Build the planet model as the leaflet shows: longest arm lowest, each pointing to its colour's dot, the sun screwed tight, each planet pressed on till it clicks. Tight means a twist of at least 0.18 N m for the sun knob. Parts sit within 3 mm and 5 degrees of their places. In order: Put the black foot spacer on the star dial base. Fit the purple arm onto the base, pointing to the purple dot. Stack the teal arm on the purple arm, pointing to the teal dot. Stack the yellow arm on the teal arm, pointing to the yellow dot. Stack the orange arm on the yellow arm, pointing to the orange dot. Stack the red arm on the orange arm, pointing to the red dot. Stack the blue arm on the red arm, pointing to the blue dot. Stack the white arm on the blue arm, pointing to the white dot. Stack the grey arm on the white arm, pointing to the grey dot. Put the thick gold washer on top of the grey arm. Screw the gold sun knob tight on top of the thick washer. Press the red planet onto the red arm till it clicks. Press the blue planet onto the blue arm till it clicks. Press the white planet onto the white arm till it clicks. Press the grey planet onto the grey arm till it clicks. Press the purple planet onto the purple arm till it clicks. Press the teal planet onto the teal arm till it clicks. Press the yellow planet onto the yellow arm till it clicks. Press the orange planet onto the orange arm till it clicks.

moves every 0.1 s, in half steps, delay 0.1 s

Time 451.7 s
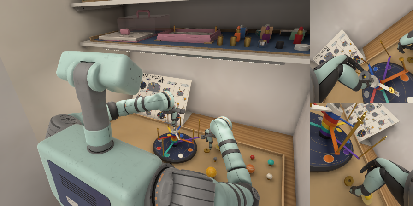C528 R560668445500600500495500600030t513510604i513569605m505536563e564646351 L517639454507600498472500404017t513481604i513441605m506462553e439617453

L498508497
L496508497
L497506499
L499506498
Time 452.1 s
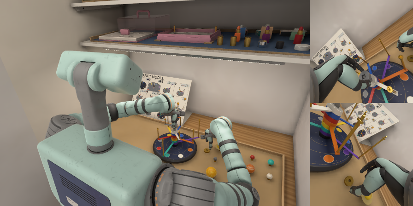C528 R560668445500600500495500600030t513510604i513569605m505536563e564646351 L517642454507600498472500404017t513481604i513441605m506462553e439619453

L498508497
L498508497
L499508498
L497508499
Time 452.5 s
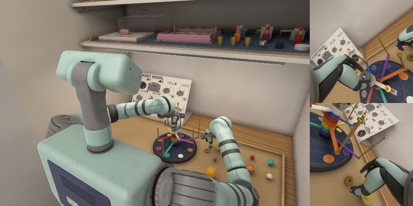C528 R560668445500600500495500600030t513510604i513569605m505536563e564646351 L517644454507600499472500404017t513481604i513441605m506462553e438621452

L496508497
L496506497
L499506498
L499506498
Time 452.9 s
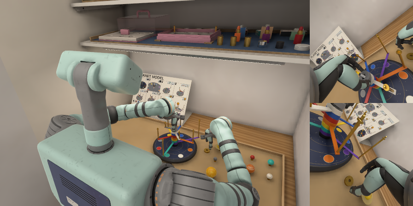C528 R560668445500600500495500600030t513510604i513569605m505536563e564646351 L517646454507600498472500404017t513481604i513441605m506462553e438622452

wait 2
L497498499t501485497i502515496
Lt500494499i500506499
Lt500501500i500499500
Lt500501500
Lt500501500i500498500
Lt500502500i500498500
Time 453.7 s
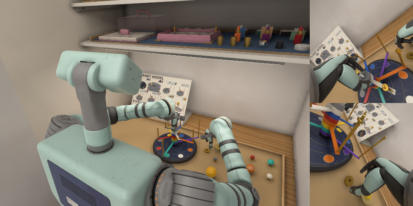C528 R560668445500600500495500600030t513510604i513569605m505536563e564646351 L517647454507600498472500404020t513483604i513439605m506462553e438623452

Lt500505500i500495500m500500501
Lt500509500i500492500m500501504
Lt500507500m500500505
Lt500504500m500500505
Lm500500505
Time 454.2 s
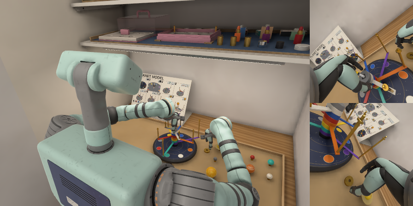C528 R560668445500600500495500600030t513510604i513569605m505536563e564646351 L517648454507600498472500404030t513490605i513432606m506463556e438623452

Lm499500504
Lm499501504
hold
hold
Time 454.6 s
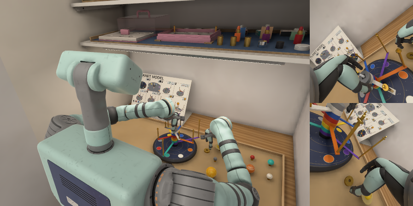C528 R560668445500600500495500600030t513510604i513569605m505536563e564646351 L517648454507600498472500404032t513491605i513431605m505463562e438623452

L495486498
L493472499
L486452503
L477436508500502500500
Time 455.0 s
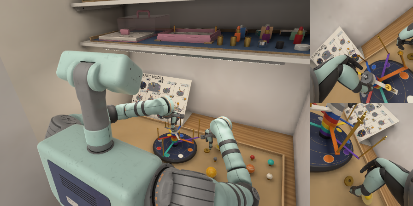C528 R560668445500600500495500600030t513510604i513569605m505536563e564646351 L516644454507600498472500404031t513491605i513431605m505464563e438621452

L462448521500512500500
L445472537499522498500
L440488545498528497500e424534503
L446494542498530497500e430536498
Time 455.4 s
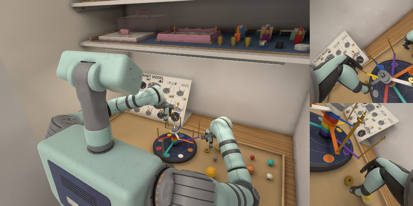C528 R560668444500600500495500600030t513510604i513569605m505536563e564646351 L507635460508600497461500408031t513491605i513431605m505464563e429618456

L451496539498530497500e435526495
L454496537496530497500e439522493
L456496536497530499500
L456498536499530498500
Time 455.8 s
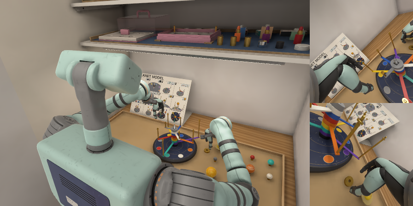C528 R560668445500600500495500600030t513510604i513569605m505536563e564646351 L497634469509599493440500420031t513491605i513431605m505464563e413624455

L459496537498530497500
L459496537496530497500
L459498537496530497500
L460498536496530497500e480510493
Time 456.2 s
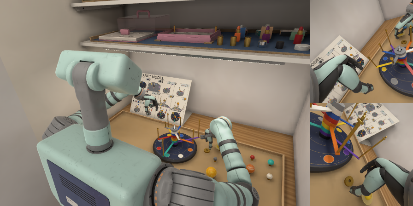C528 R560668445500600500495500600030t513510604i513569605m505536563e564646351 L487634478509599488423499436031t513491605i513431605m505464563e403626453

L463496532499526498500
L471496526499522498500
L479498516500516500500
L487498510500508500500
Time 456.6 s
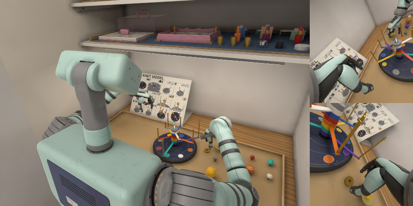C528 R560668445500600500495500600030t513510604i513569605m505536563e564646351 L480634485508599485413500451031t513491605i513431605m505464563e399627452

L495496503500504500500
hold
hold
hold
hold
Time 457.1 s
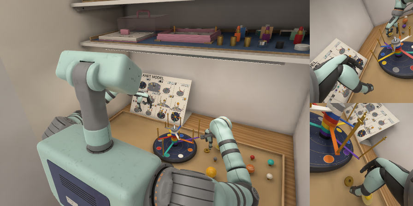C528 R560668445500600500495500600030t513510604i513569605m505536563e564646351 L479634486508599485411500454031t513491605i513431605m505464563e398627452

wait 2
L502498495
hold
L501496497
L499496498
Rt500502500i500498500
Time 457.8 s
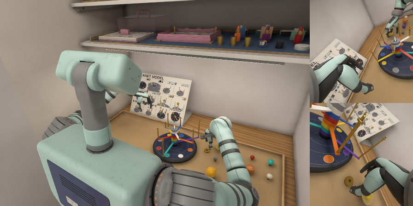C528 R560668445500600500495500600030t513510604i513569605m505536563e564646351 L479634486508599485411500454031t513491605i513431605m505464563e398627452

R499498498t500505500i500496500m500500499
R499502498t500502500i500498500
R499506498t500505500i500495500
R497506499t500499500i500501500
R497508499i500501500
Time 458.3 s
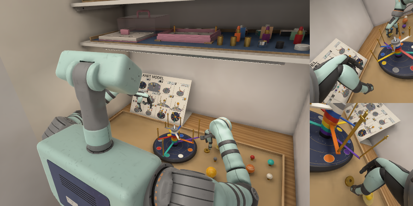C528 R559669445500600500495500600024t513514604i513565605m505536562e564646351 L479634486508599485411500454031t513491605i513431605m505464563e398627452

R497508499
R497508499
R499508498
R500508500
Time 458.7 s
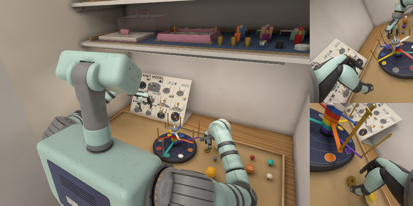C528 R559672445500600500495500600026t513512604i513566605m505536562e563647351 L479634486508599485411500454031t513491605i513431605m505464563e398627452

R500508500
R499508498
R499508498
R499508498
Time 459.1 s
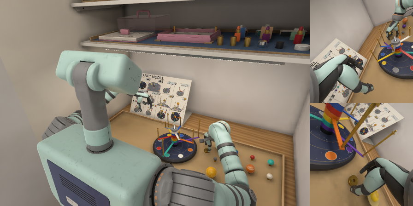C528 R559674446500600500495500600027t513512604i513567605m505536562e562648351 L479634486508599485411500454031t513491605i513431605m505464563e398627452

R498508497
R498508497
R501508497
R501508497
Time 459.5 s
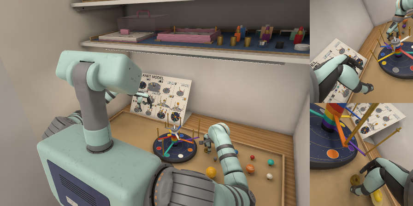C528 R559677446500600500495500600027t513512604i513567605m505536562e561649351 L479634486508599485411500454031t513491605i513431605m505464563e398627452

R501504497
R499502498
hold
R499496498
hold
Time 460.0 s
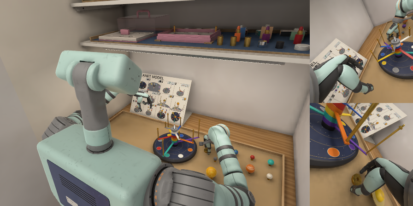C528 R559678446500600500495500600027t513512604i513567605m505536562e561649350 L479634486508599485411500454031t513491605i513431605m505464563e398627452

R501498497
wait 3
Rt500501500i500499500
Rt500505500i500495500
hold
Rt500505500i500495500
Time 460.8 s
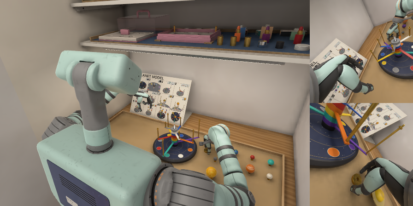C528 R559678446500600500495500600024t513514604i513566605m505536562e561649350 L479634486508599485411500454031t513491605i513431605m505464563e398627452

Rt500504500i500495500
Rt500504500i500494500
Rt500504500
Rt500504500i500494500
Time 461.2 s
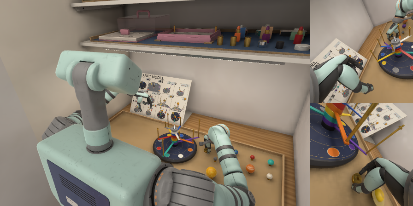C528 R559678446500600500495500600018t513518605i512562606m505536562e561649350 L479634486508599485411500454031t513491605i513431605m505464563e398627452

Rt500504500i500493500
Rt500501500i501497500
Rt500506499i501491498
Rt501513497i502485496m500500497
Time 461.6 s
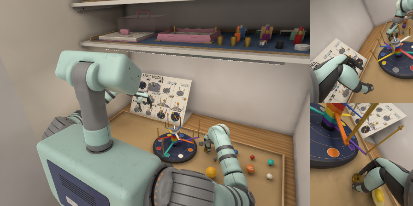C528 R559678446500600501495499600016t513520605i512560606m505536562e561649350 L479634486508599485411500454031t513491605i513431605m505464563e398627452

Rt501516495i502482494
Rt501516495
Rt501517495i503482495m500500497
Rt500513497i502487497
